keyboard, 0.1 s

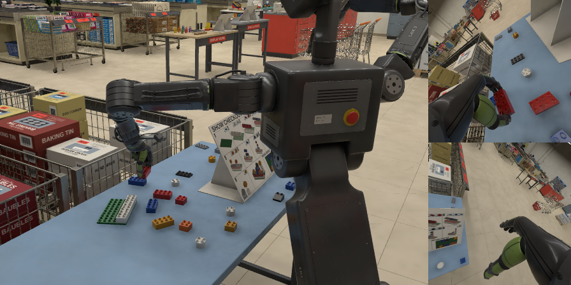R 406 253 1689, 0 100 0, -29 0 96, 96, tips 15 -12 123, 21 106 124, 4 106 125, -13 107 122, -28 104 102. L -244 660 1462, 0 100 1, -18 1 -98, 57, tips 15 -10 124, 23 -83 125, 6 -83 125, -10 -42 57, -22 -42 51. Base. Camera 748, 1 35 94, 100 -2 0

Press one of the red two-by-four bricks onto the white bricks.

L> a7 f1 s26 q1 x15
